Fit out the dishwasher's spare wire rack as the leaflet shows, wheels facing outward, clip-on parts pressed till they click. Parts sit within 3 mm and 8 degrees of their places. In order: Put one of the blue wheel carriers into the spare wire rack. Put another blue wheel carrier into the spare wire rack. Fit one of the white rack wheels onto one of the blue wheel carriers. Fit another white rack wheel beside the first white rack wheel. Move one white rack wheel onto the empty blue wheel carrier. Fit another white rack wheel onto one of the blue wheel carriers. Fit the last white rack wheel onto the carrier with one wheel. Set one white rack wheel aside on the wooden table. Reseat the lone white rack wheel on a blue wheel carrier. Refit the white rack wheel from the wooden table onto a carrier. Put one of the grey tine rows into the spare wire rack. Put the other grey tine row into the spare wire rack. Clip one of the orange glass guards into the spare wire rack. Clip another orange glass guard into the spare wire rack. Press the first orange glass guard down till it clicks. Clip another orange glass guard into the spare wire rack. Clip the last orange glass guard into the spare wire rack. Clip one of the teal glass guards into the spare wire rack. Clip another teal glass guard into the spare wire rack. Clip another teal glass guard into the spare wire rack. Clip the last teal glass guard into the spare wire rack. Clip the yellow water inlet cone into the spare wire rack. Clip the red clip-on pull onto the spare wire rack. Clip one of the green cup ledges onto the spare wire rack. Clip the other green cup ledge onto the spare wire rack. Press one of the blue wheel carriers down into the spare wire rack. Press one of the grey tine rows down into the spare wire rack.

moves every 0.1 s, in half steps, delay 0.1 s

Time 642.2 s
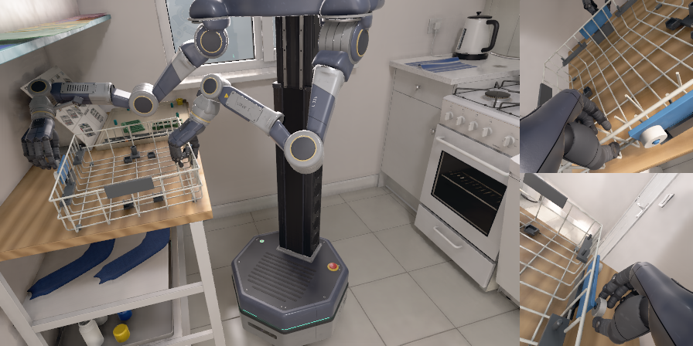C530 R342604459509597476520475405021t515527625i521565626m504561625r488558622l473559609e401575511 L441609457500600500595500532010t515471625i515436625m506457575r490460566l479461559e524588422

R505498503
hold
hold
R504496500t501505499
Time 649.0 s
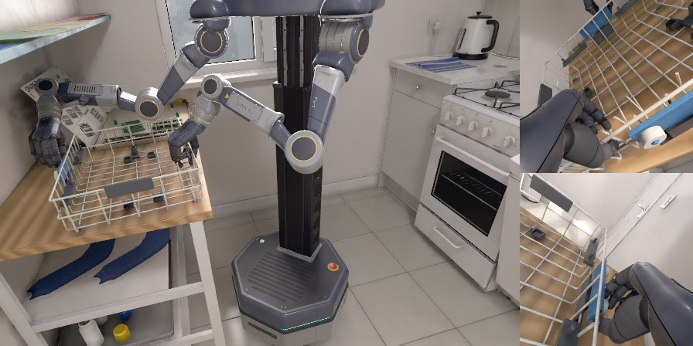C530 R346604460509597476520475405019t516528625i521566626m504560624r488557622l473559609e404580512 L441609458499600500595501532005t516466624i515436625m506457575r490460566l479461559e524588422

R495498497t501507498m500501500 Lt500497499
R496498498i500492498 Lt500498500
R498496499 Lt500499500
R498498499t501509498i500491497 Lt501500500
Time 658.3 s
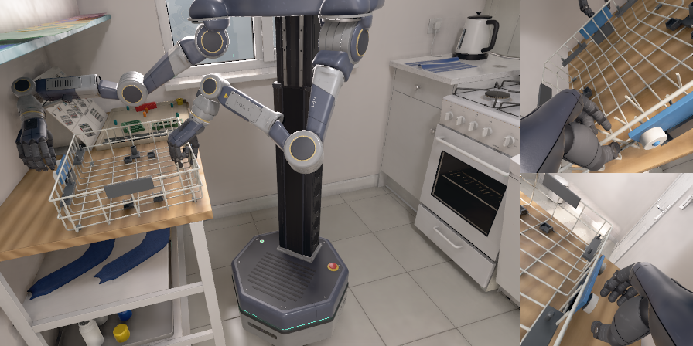C530 R340604458511598485533482407036t515521624i521573626m504572625r488573622l473575609e396565508 L440609457500600500595500532010t515471624i515436625m506457575r490460566l479461559e524588422

Rt500473499i495526499m502473461r502470467l506468480
Rt501475497i496522496m502482457r502474454l506468462
Rr501489462l502482460
Rm500499491r501498479l501496475 Lt499499500
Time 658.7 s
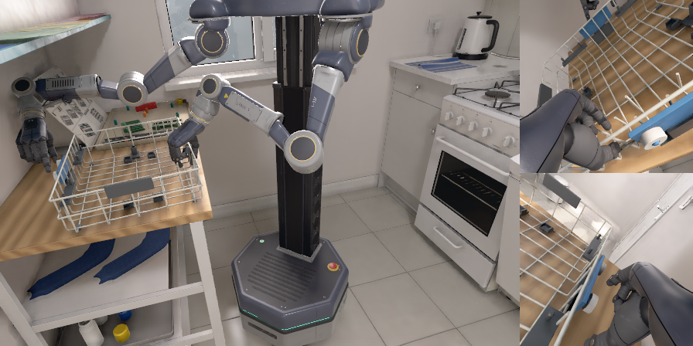C530 R340604458511598485533482407063t515495625i516601625m506544586r489541588l478543588e396565508 L440609457500600500595500532010t515471624i515436625m506457575r490460566l479461559e524588422

Rm500500497l500500488
hold
Rr500501499l500501497
Rl500500498
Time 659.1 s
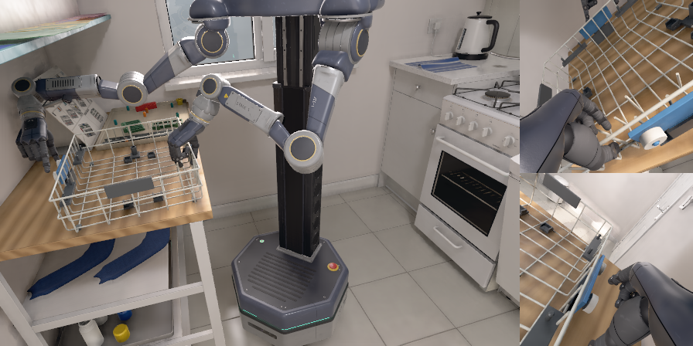C530 R340604458511598485533482407070t516488623i516602625m506543575r490540567l478539561e396565508 L440609458500600500595500532010t515471625i515436625m506457575r490460566l479461559e524588422

Lt500499500
hold
hold
hold
hold
Lt501498499
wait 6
Lt500500501
hold
hold
hold
hold
hold
Lt500499499
hold
hold
hold
Lt500499500
hold
hold
hold
hold
hold
Rt499511502i499494501 Lt499499500
Rt499517502i499488501
hold
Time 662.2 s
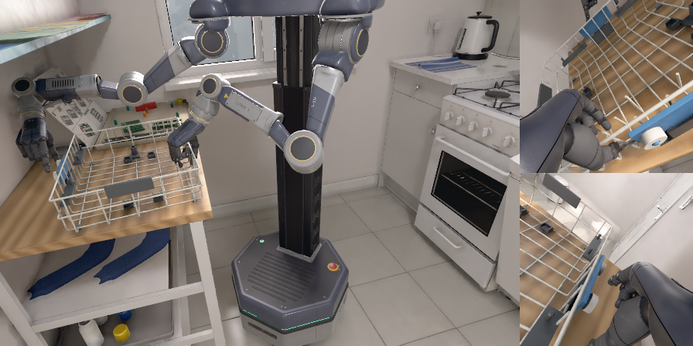C530 R340604458511598485533482407062t515493624i515597626m506543575r490541566l478539559e396565508 L440609457500600500595500532010t515471624i515436625m506457575r490460566l479461559e524588422

Rt500510500i500495499 Lt500499500
Rt500509499i500494499
Rt500510499i500491499
Rt500511500i500490500
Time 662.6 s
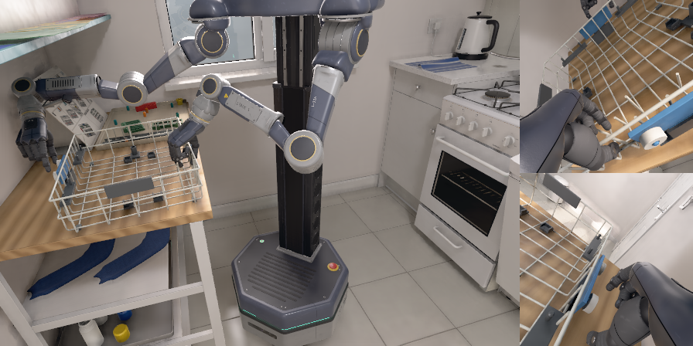C530 R340604458511598485533482407041t515509624i515587626m506543575r490541566l478539559e396565508 L440609458500600500595500532010t515471624i515436625m506457575r490460566l479461559e524588422

Rt500510500i500488500
Rt500502500i500497500m500500499r500500499
Rt500497500i500499500 Lt501499500
Rt500502500i500497500
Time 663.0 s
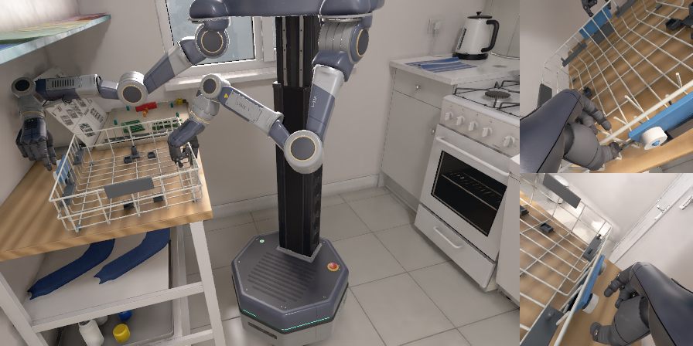C530 R340604458511598485533482407027t515518624i515577625m506543574r490541566l478539559e396565508 L440609458500600500595500532010t515471624i515436625m506457575r490460566l479461559e524588422

Ri501493499
Rt500501500i500499500m500500501
Rt500502500i500498500
Rt501508499i501492499m500500499r500500499l501501499
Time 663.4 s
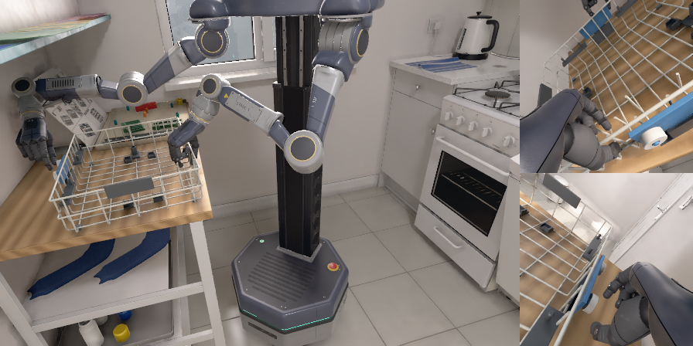C530 R340604458511598485533482407024t515519624i515574625m506543574r490540566l478539559e396565508 L440609457500600500595500532010t515471625i515436625m506457575r490460566l479461559e524588422

Rt500501500i500499500m500501500r500500501l501500500
R506498501t500499500r500500501
R508498502m500500501l500500501
R507500503t500499500
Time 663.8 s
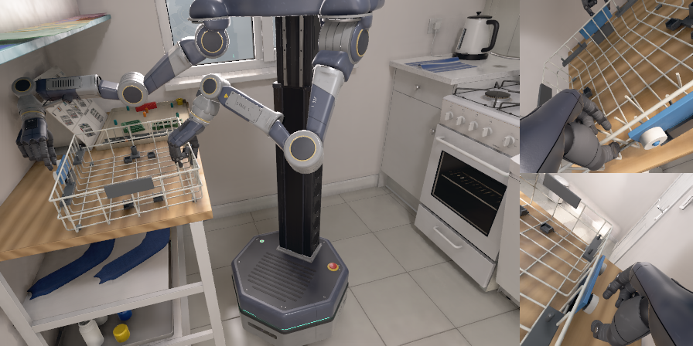C530 R341604458511598485533483407022t515521624i515572625m506544574r490540566l479539559e396565508 L440609457500600500595500532010t515471625i515436625m506457575r490460566l479461559e524588422

R509500504 Lt500498499
R513500504
R515500505
R515498505
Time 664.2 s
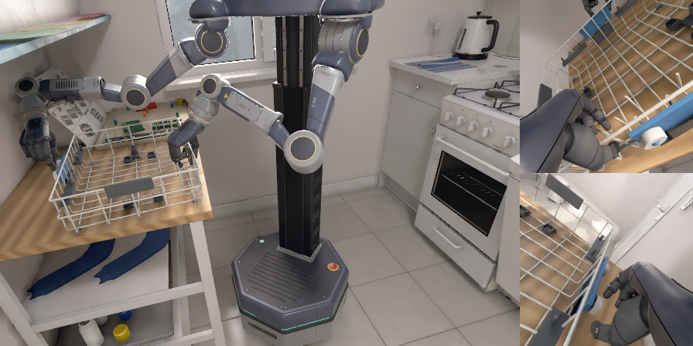C530 R342604459511598485533483407022t515521624i515573625m506543574r490541566l479539560e397568509 L440609457500600500595500532009t515470624i515436625m506457575r490460566l479461559e524588422

R515498505 Lt499500500
R513500504
R512500503
hold
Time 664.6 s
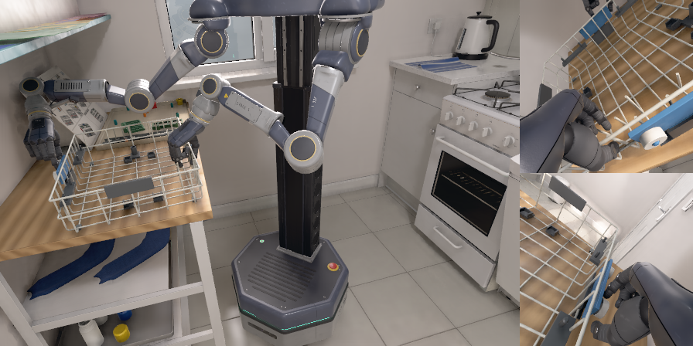C530 R345605460511598485533483407022t515521624i515573625m506543574r490541566l479539560e399571510 L440609458500600500595500532009t515470624i515436625m506457575r490460566l479461559e524588422

R505498503
Lt500500501
hold
hold
hold
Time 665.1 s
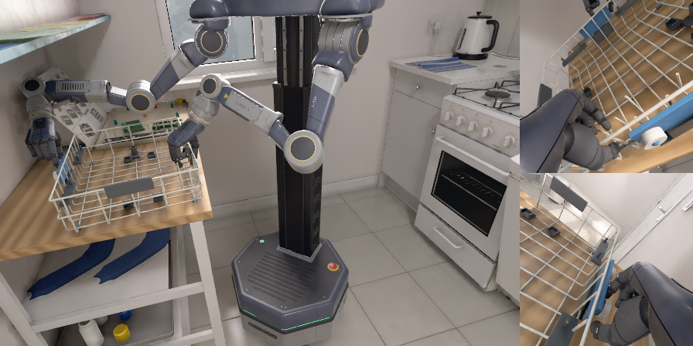C530 R345605460511598485533482407022t515521624i515573625m506543574r490541566l479539560e400572510 L440609458500600500595500532010t514471625i515436625m506457575r490460566l479461559e524588422

hold
R504496502t500504500i500496500
Rt500512500i500488500
Rt500504500i500496500m500500499r500500499l500500499 Lt501498499
Rt500501500i500498500m500501500r500499500l500500499
Rt500503499i500495499
